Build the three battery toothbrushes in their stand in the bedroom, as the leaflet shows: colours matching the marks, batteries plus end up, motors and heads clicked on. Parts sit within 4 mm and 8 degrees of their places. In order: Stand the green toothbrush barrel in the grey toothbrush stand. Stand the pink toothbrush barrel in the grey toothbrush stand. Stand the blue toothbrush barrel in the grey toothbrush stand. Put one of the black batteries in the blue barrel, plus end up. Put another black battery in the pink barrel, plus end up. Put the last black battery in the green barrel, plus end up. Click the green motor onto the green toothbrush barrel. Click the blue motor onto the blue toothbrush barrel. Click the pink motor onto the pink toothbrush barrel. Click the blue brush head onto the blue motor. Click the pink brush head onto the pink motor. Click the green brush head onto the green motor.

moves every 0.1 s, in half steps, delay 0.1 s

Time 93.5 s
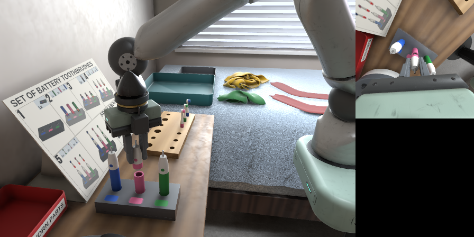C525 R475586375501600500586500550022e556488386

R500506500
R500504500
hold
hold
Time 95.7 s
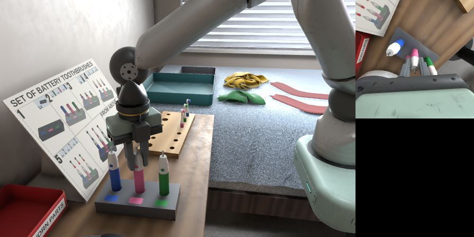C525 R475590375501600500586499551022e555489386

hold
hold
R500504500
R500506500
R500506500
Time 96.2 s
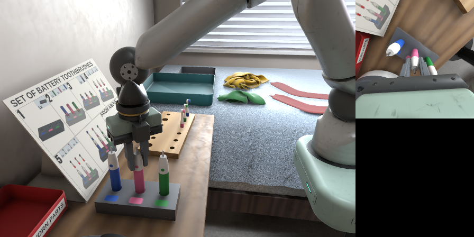C525 R475590375501600500586500551022e555489386

R501504502500500500520
hold
hold
hold
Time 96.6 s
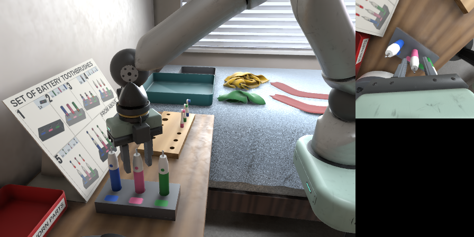C525 R475591375500600500586500551042e555489386

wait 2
R500488500
R500474500
R500456500500498500500
R500438504500494500500
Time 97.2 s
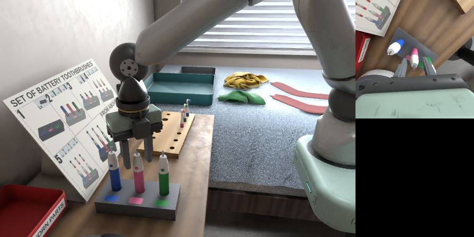C525 R475583375500600500585500552042e557487387

R505424520500488500500
R511420539500486500488
R518434567500484500500
R527458589499482498500
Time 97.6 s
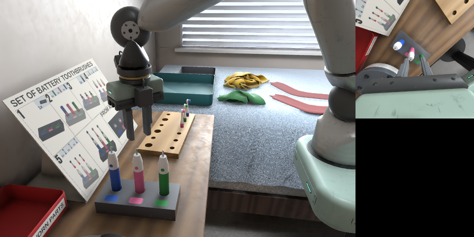C525 R478569384500600500580500560030e564481393

R533484600499482498500
R531504601500484500500
R532512603502484499500
R533516605502484499500
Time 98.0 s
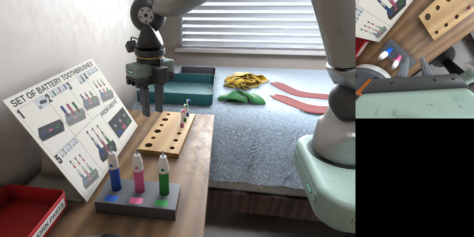C525 R485569409501600500570499571030e569477401

R533518605500484500500
R531520605500484500500
R532520603500484500500
R532520603500482500500
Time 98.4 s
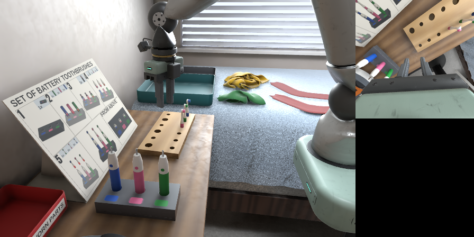C525 R491573429501600500562500579030e571476409

R530520604502482499500
R525522604502484499500
R525518602500484500500
R525514604500484500500
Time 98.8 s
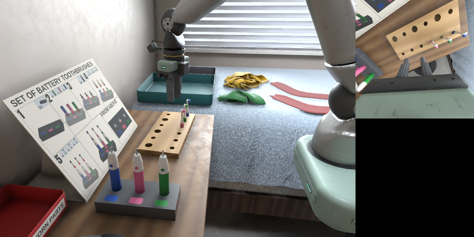C525 R497577452501600500551500586030e570477417

R530516604500484500500
R531520601500484500500
R531520596503482501500
R527522589502482499500
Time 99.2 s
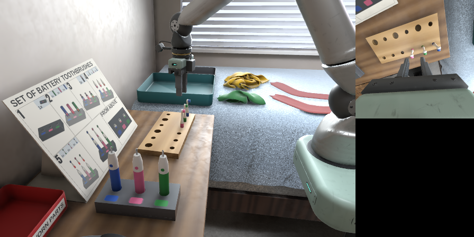C525 R503581475501600500539499592030e568480427

R523522576500484500500
R517524561500484500500
R514522540500486500500
R508520525501490502500
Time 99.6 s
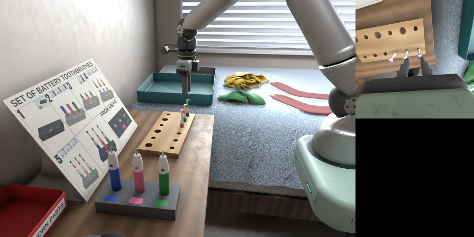C525 R507586488501600500527500596030e566484435

R505518511503494501500
R501514502502496499500
R499508498
R502504499
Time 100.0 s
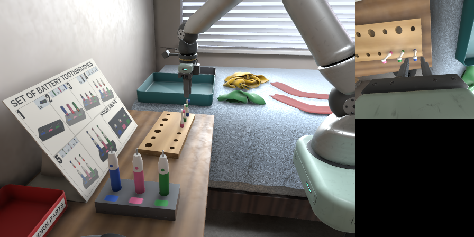C525 R508589490501600501524499597030e565485436

R502502499
hold
hold
R498512501
R499528503
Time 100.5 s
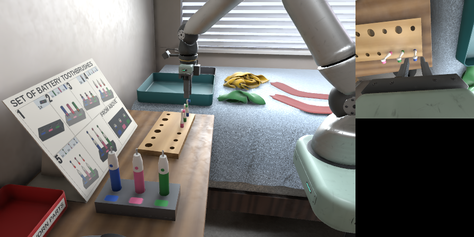C525 R508590490501600501524499597030e565485437

R500544500
R500554500
R500558500
R500556500
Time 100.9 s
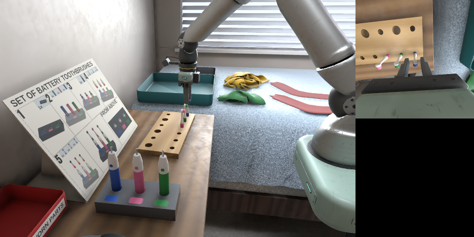C525 R508600490501600501524499597030e561489440

R502542499
R503528501
R503518501
R502512499
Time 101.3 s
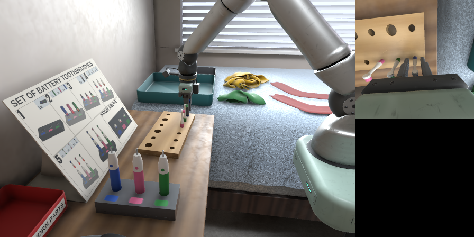C525 R508609490501600501524499597030e558492442

hold
hold
R500500500500500500470
hold
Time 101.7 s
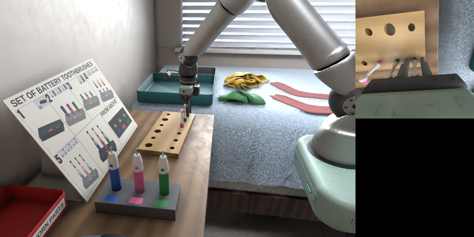C525 R508609490501600501524499597016e558492442

hold
hold
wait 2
R500490500
R500476500
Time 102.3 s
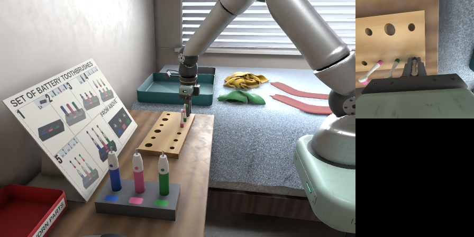C525 R508609490501600501524499597013e558492442

R500458500500504500500
R498444496498508501500
R492430484500518500500
R486424467500526500500
